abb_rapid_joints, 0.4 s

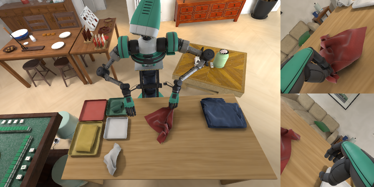R joints 31 50 -42 120 19 -55 44, 526 -138 154, 33 9 -94, 91 24 34, 40, tips 15 19 124, 21 75 125, 4 74 125, -12 75 122, -28 77 109. L joints 56 71 -83 126 22 -43 61, 432 177 73, 13 -5 -99, -93 34 -14, 0, tips 14 -46 123, 21 -47 124, 4 -54 126, -13 -47 122, -28 -49 109. Torso joints 289. Base. Camera 1075 12 1108, -61 -8 -79, -1 100 -9
T_ROB_R: MoveAbsJ [31.4,49.6,-42.1,120.0,18.8,-55.1,44.1], vmax, fine, tool0;
T_ROB_R: g_MoveTo 40.2;
T_ROB_R: Set_thumb [15.1,19.3,124.2];
T_ROB_R: Set_index [21.1,74.5,125.0];
T_ROB_R: Set_middle [4.2,74.5,125.2];
T_ROB_R: Set_ring [-12.2,75.0,121.9];
T_ROB_R: Set_little [-27.8,76.9,109.3];
T_ROB_L: MoveAbsJ [56.1,71.0,-83.3,126.4,21.9,-43.3,60.9], vmax, fine, tool0;
T_ROB_L: g_MoveTo 0.0;
T_ROB_L: Set_thumb [14.1,-46.5,122.8];
T_ROB_L: Set_index [20.8,-46.8,124.1];
T_ROB_L: Set_middle [3.8,-53.8,125.9];
T_ROB_L: Set_ring [-12.8,-46.8,121.7];
T_ROB_L: Set_little [-28.0,-49.0,109.3];
Set_torso [288.7];
Set_base [0.0,0.0,0.0];

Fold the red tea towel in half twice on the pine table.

T_ROB_R: MoveAbsJ [31.4,49.7,-42.0,119.5,19.2,-54.6,43.9], vmax, fine, tool0;
T_ROB_R: g_MoveTo 40.3;
T_ROB_R: Set_thumb [15.2,19.2,124.2];
T_ROB_R: Set_index [21.1,74.1,124.9];
T_ROB_R: Set_middle [4.2,74.6,125.2];
T_ROB_R: Set_little [-27.8,76.6,109.3];
T_ROB_L: MoveAbsJ [56.3,70.4,-83.3,125.9,22.3,-43.6,60.6], vmax, fine, tool0;
T_ROB_L: g_MoveTo 0.6;
T_ROB_L: Set_thumb [18.7,-72.1,108.9];
T_ROB_L: Set_index [19.0,-34.2,117.5];
T_ROB_L: Set_middle [4.8,-42.6,120.5];
T_ROB_L: Set_ring [-12.8,-46.7,121.6];
T_ROB_L: Set_little [-28.0,-48.9,109.3];
Set_base [-23.2,38.2,0.0];
